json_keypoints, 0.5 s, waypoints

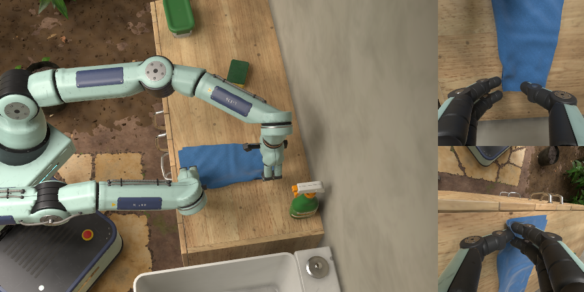R 540 390 851, -30 39 -87, -64 59 48, 0, tips 0 -6 173, 15 9 176, -15 9 176. L 706 572 893, 0 1 -100, -71 71 1, 36, tips 0 30 177, 15 -28 178, -15 -28 178. Camera 1002 -119 2509, -25 36 -90, 81 59 1
{"right": {"points": [576.1, 343.3, 955.4, 546.8, 384.0, 845.9, 533.9, 395.9, 855.6], "thumb": [0.0, -5.9, 173.0], "index": [15.2, 8.9, 176.2], "middle": [-15.2, 8.6, 176.1]}, "left": {"points": [706.2, 570.8, 1012.8, 685.9, 591.9, 893.2, 725.3, 552.4, 892.5], "thumb": [0.0, 30.0, 176.6], "index": [15.2, -28.4, 178.1], "middle": [-15.2, -28.2, 177.8]}}

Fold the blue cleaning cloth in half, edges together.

{"right": {"points": [576.1, 343.2, 956.0, 546.7, 383.9, 846.5, 533.8, 395.8, 856.2], "thumb": [0.0, 14.0, 161.7], "index": [15.2, -9.9, 167.1], "middle": [-15.2, -8.9, 167.9]}, "left": {"points": [702.1, 573.9, 1017.0, 682.2, 594.5, 897.1, 722.0, 554.8, 896.9], "thumb": [0.0, 30.5, 176.5], "index": [15.2, -28.6, 178.0], "middle": [-15.2, -29.8, 177.8]}}
